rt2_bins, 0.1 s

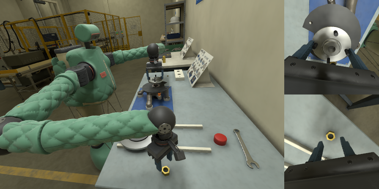R 689 -653 67, 0 0 -100, -61 -80 0, 50. L 587 -38 186, 0 0 -100, -100 -5 0, 99. Base. Camera 729 -973 535, -24 86 -45, 97 21 -12

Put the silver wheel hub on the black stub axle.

0 128 128 128 128 128 128 140 128 128 126 128 128 128 48 128 128 128
